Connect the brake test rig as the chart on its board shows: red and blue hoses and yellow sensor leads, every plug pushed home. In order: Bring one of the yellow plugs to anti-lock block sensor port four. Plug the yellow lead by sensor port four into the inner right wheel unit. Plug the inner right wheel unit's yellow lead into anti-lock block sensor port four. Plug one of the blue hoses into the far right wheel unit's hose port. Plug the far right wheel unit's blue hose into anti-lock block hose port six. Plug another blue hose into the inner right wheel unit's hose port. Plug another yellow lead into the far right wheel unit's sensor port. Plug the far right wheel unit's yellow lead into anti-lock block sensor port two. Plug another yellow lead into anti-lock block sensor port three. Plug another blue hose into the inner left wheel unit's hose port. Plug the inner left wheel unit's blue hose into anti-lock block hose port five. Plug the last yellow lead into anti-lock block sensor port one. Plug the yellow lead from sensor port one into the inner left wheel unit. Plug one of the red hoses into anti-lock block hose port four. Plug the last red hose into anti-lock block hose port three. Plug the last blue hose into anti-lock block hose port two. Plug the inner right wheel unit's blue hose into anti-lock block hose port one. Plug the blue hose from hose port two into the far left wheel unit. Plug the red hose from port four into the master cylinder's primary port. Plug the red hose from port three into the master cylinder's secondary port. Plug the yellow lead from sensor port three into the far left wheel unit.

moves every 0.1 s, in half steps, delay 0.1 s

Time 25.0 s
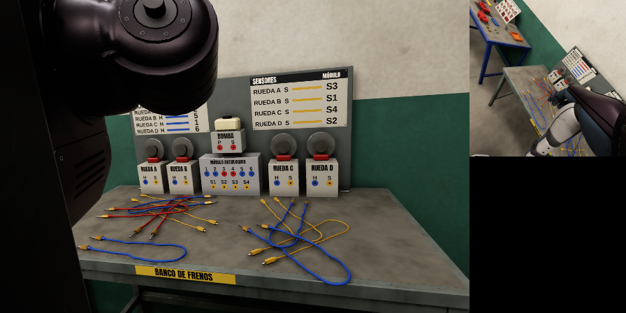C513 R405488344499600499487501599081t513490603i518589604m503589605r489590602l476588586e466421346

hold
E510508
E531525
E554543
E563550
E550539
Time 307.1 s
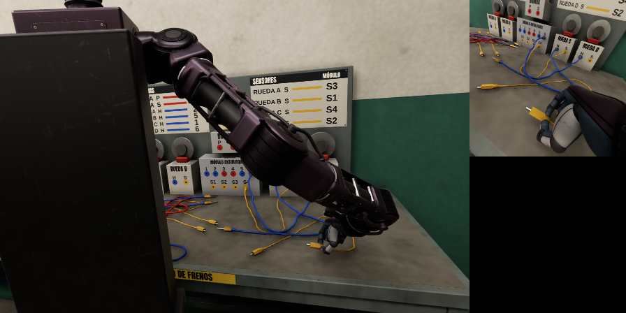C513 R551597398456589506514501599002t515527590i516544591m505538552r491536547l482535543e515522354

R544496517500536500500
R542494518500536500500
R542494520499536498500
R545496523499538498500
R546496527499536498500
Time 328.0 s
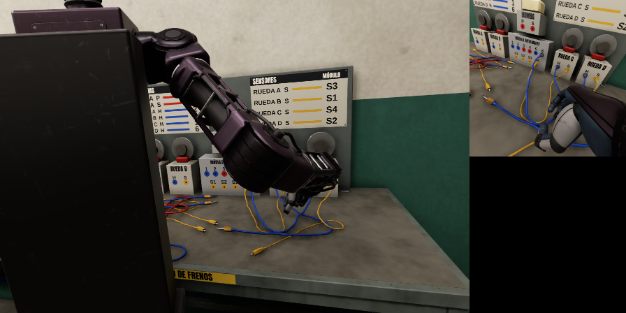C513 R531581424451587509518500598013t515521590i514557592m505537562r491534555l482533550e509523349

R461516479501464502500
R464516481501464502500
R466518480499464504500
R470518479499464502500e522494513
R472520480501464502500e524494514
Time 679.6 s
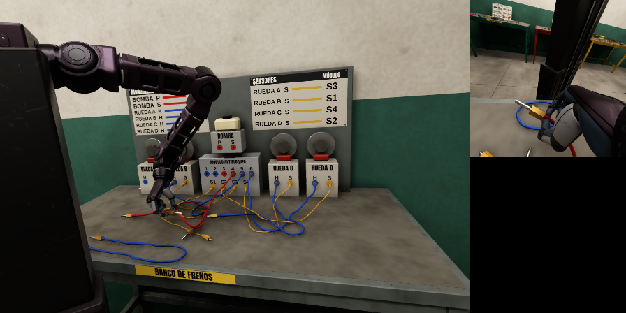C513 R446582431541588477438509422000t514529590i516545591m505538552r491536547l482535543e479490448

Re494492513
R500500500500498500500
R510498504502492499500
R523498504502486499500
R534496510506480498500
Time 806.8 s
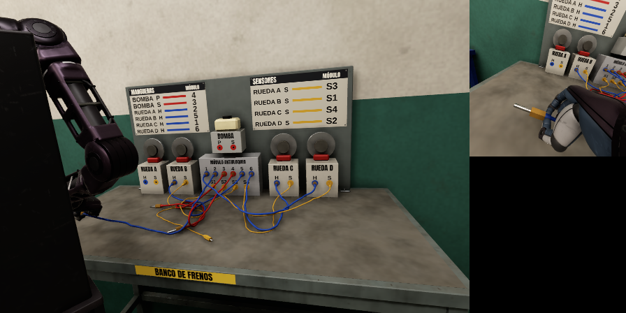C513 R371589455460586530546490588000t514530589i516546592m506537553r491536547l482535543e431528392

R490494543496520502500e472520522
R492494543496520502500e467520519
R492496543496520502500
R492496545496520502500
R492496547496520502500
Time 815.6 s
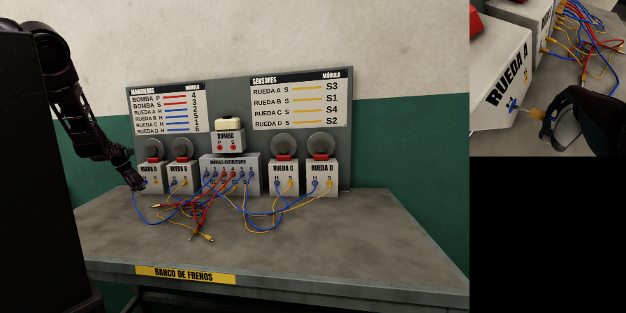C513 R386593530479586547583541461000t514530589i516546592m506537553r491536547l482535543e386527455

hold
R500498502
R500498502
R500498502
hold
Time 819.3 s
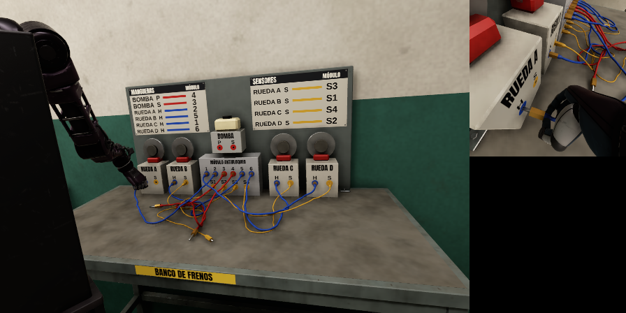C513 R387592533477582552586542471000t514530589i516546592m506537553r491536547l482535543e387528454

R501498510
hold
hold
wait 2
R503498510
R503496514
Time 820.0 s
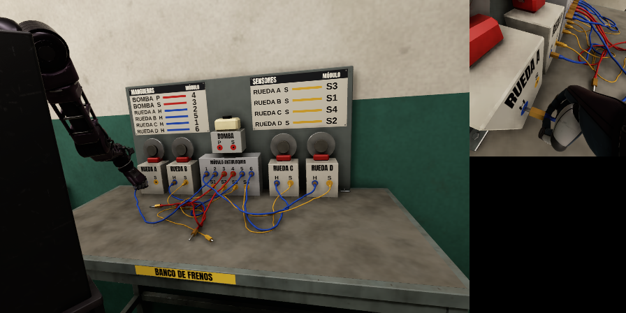C513 R387592534477582552586542471000t514530589i516546592m506537553r491536547l482535543e387527456

R503496514
hold
hold
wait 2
R503496516
R504494520
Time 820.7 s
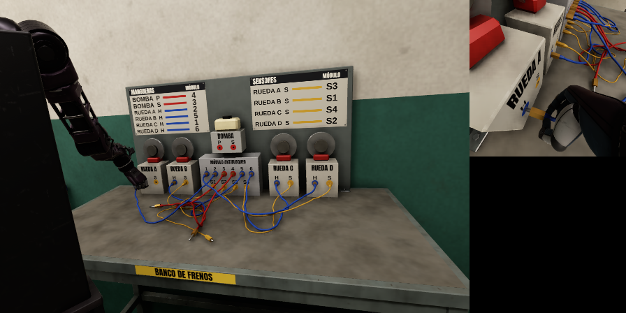C513 R388592535477582552586542471000t514530589i516546592m506537553r491536547l482535543e387526457

hold
R501496512
hold
hold
hold
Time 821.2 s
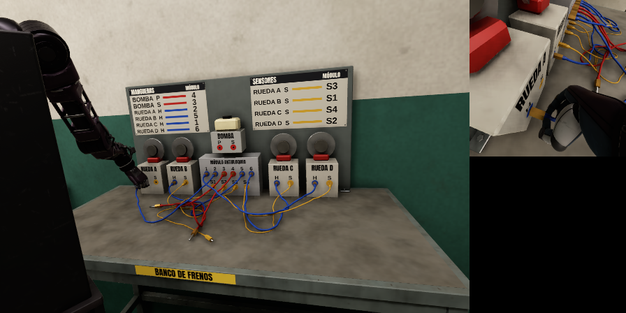C513 R388592536477582552586542471000t514530589i516546592m506537553r491536547l482535543e387524459

R503494510
R503494514
hold
R501494512
R501494512502500500500
hold
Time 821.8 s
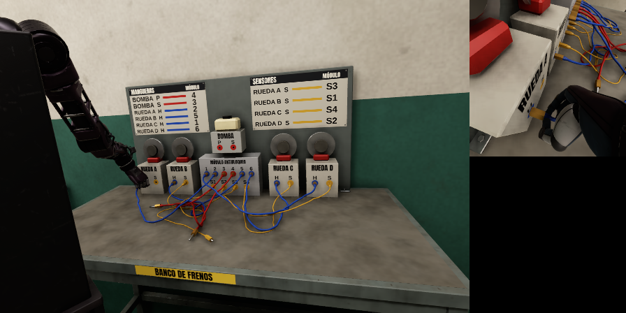C513 R388592537477583552586542471000t514530589i516546592m506537553r491536547l482535543e387523460

hold
R503496514
R503494516
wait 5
R501496512
R501496506
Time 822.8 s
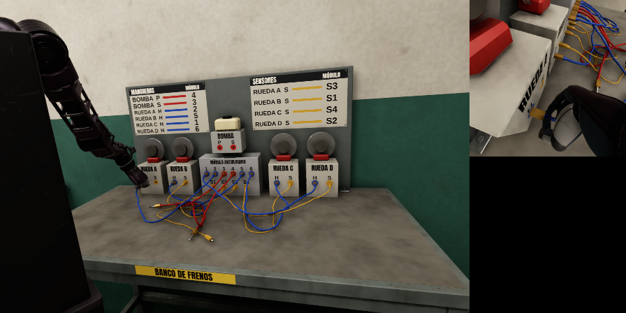C513 R388592537478583552586542470000t514530589i515547592m506537553r491536547l482535543e386523461

R500496502
R498496498
R498496496
R497496494
R497496492
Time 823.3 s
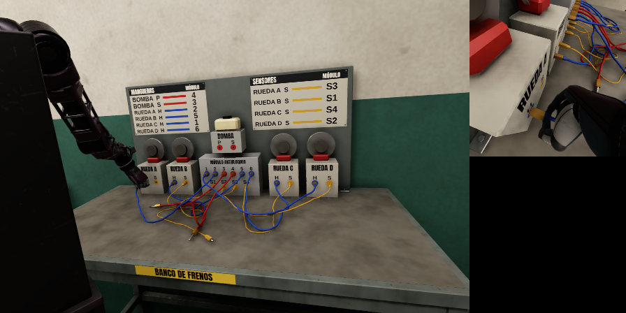C513 R388592537477582552586542471000t514530590i516546592m506537553r491536547l482535543e387525458

R497498492
R497498492
hold
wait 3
R497498494t502513493i503486490m500500501r500500501
R500498496t501506497i501494495m500499504r500498502l501499503
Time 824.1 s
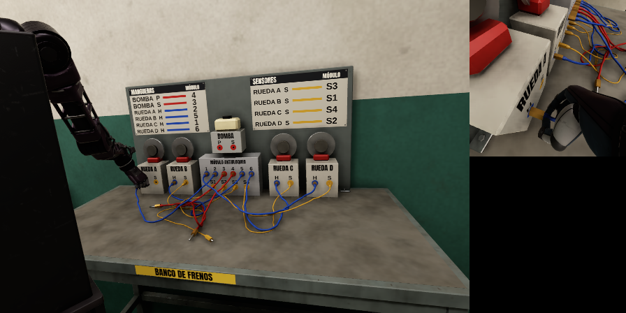C513 R388592537477582552586542471000t515530590i516546592m506537553r491536547l482535543e387525458

Rt500498500i499504499m499501506r500499504l501498506
Rt500495501i499507499m499499508r500498507l500499504
Rt500494501i499507499
R500498496i500506500l500500501
Rt500498500i500502500
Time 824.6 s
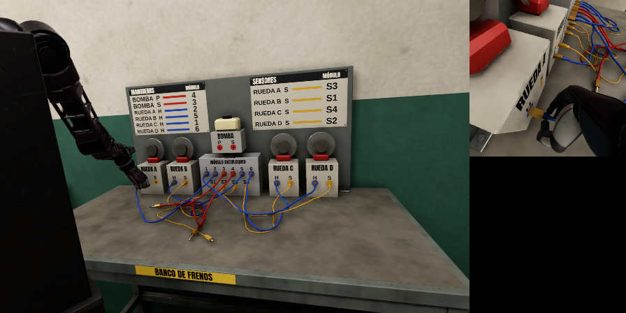C513 R388592536477582552586542471007t515526591i515553591m505536561r492533554l482534548e387525458

Rr500500501l500500501
Ri500499500l500500501
R499494494l500500501
R501486488l500499501
R502480478
R503474470500498498500
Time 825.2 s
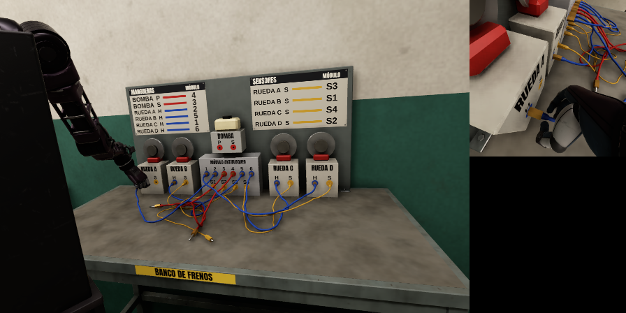C513 R388591536478582553586542471008t515524590i515555592m505536562r492533555l482533549e387526456

R503470466500492496500
R503472466501484492500e506526453
R503474468501480490500e502524456
R503476470501480490500e503520460
R502478472501480490500e499518462
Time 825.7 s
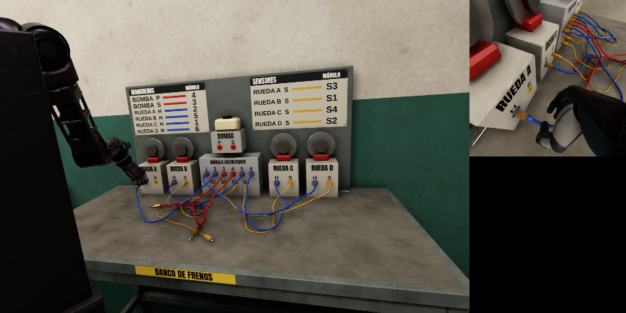C513 R389584528477583551590538479008t515524590i515555592m505536562r492533555l482532550e389533445

R502480474501480488500e493516460
R502480474501480488500e493514464
R500480476501478488500e499512468
R500484478501478488500e505510469
R498488480501480488500
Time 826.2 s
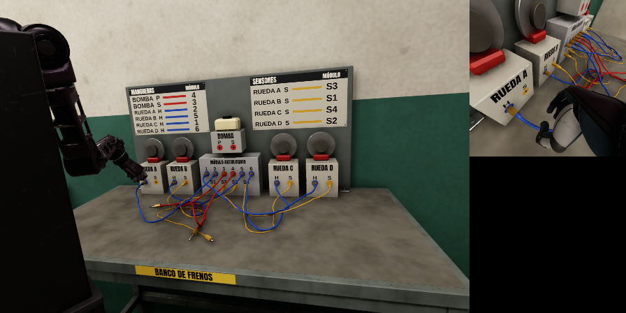C513 R390579521476585547596529496008t515524590i515555592m505536562r492533555l482532550e389537436

R499492484501482490500
R499494488501486492500
R497496492502490496500
hold
hold
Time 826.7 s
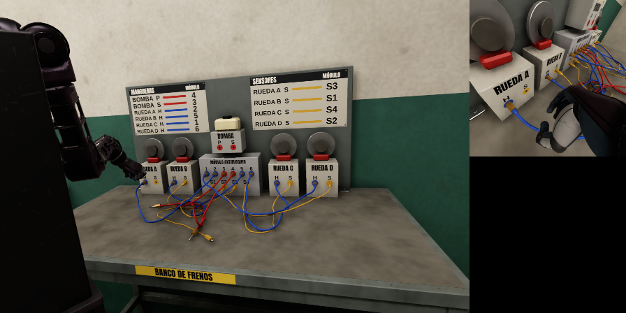C513 R390577518476587544597521510008t515524590i515555592m505536562r492533555l482532550e391539430

hold
Re482500498
R500498500e445498493
Re415492491
Re403486494
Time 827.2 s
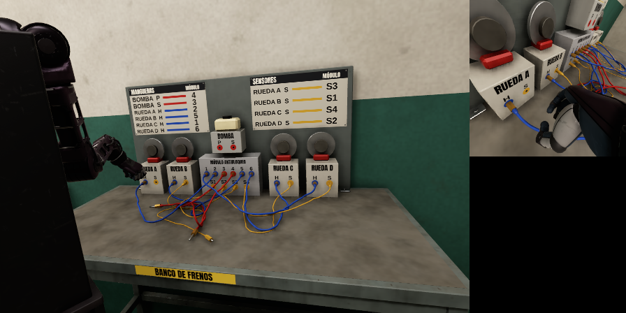C513 R390577518476586544597522511008t515524590i515555592m505536562r492533555l482532550e387539429

Re402478500
Re404470508
Re411462514
Re415456521
Re422450527
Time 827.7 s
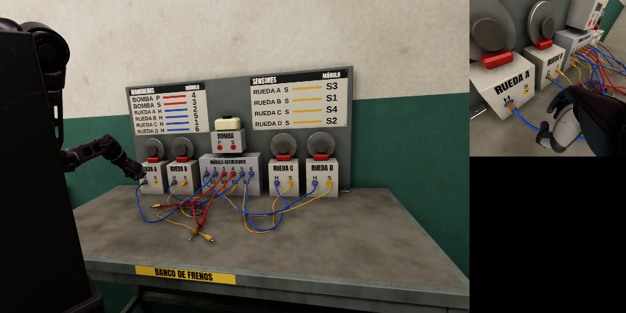C513 R390577518475586544597522511008t515524590i515555592m505536562r492533555l482532550e363533430

Re428446532
Re437442537
Re443438543
Re452434546
Re462432549
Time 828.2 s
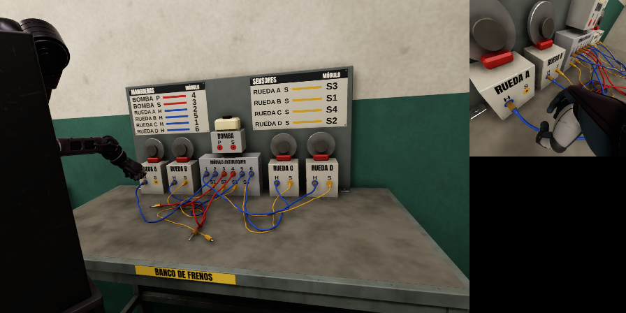C513 R390577518475586544597522511008t515524590i515555592m505536562r492533555l482532550e346519438

Re470432553
Re479432556
Re487432557
Re497434556
R500498496e505438554
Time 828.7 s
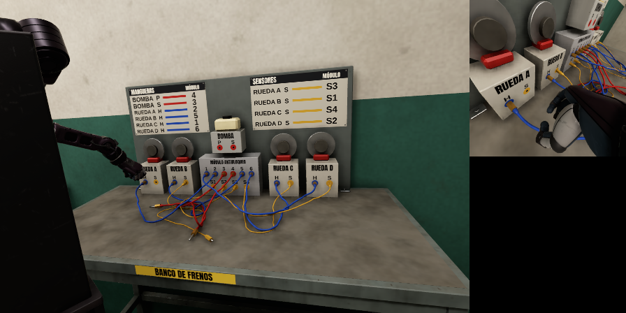C513 R390577518476586544597522511008t515524590i515555592m505536562r492533555l482532550e339502451

Re510446549
R503500490498502498500t499497500i499503500e509458537
R508500479500506498500e504474520
R517498462500512498500t500497500e496486504
R525498444500518498500e492490497
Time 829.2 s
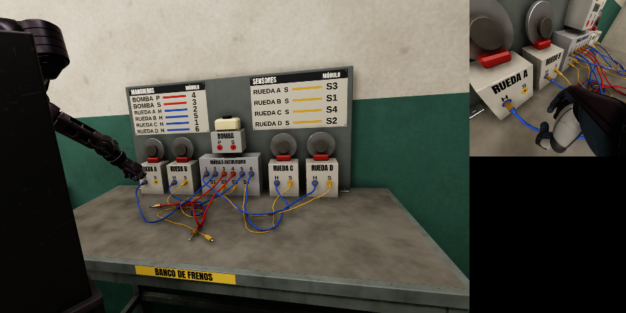C513 R391577517477587544597521509011t514523590i514557592m505536562r492533555l482532550e340491461

R530498431500522498500e492492495
R534498427500524496500e492492495
R534498429498522496500e494494497
R532500431498522496500e498496498
R532500429500524496500e498496500
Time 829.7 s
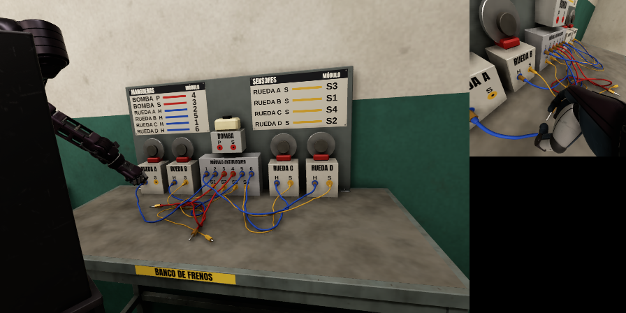C513 R398577501487587547598519492013t514521590i514558592m505536562r492533555l482532550e338489459

R532500427500524496500e500498502
R532498427500524496500e502500504
R532498431498522496500e506500505
R529498437498520496500e506504503
R524498450500518498500e502508498
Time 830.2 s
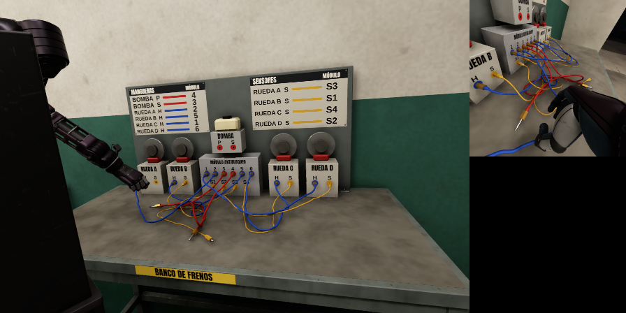C513 R407577483500588548595515472013t514521590i514558592m505536562r492533555l482532550e338489459

R515498467500512498500e500508496
hold
hold
hold
R500500500500494500500
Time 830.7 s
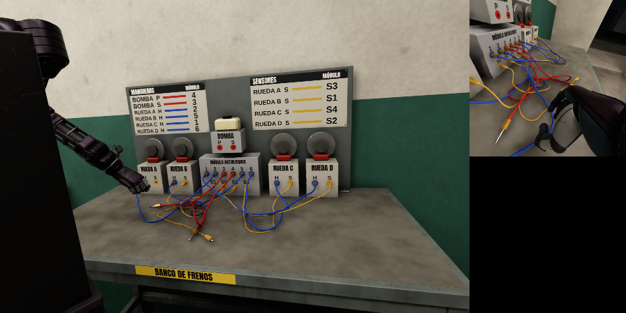C513 R411577476505588547592514464013t514521590i514558592m505536562r492533555l482532550e338490459

R502498502500488500500
R506498505500480498500e497520486
R507498509502472496500e499524484
R507500511502470496500e503528484
R507500511502470498500e505528486
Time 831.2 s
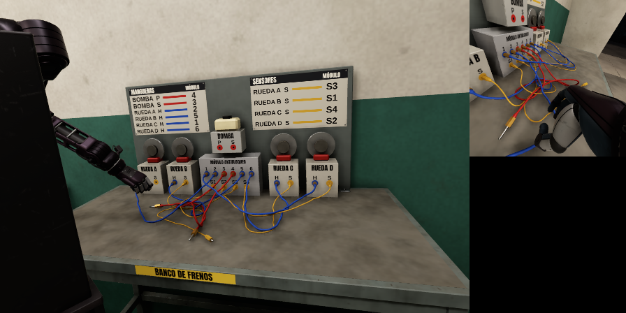C513 R412577478499588548597512479013t514521590i514558592m505536562r492533555l482532550e338494456

R507500509500468498500e507528487
R507500509502468496500e509526491
R507502511502468496500e514524495
R509502511502470496500e516524499
R507502511502470498500e518522502
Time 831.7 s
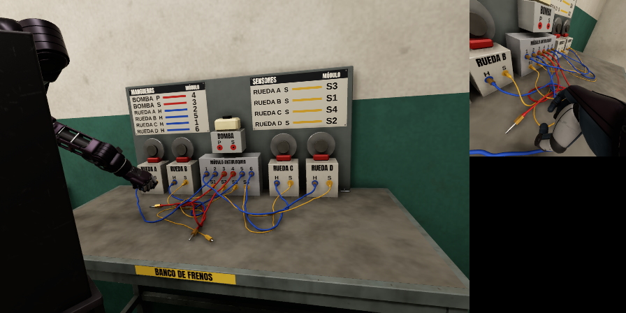C513 R414577481489588546599510506013t514521590i514558592m505536562r492533555l482532550e340500454

R507502511500470498500e521520506
R507500511500470496500e523518508
R509502511502470496500e525518510
R509502511502470498500e527518514
R507502509502470498500e527516516
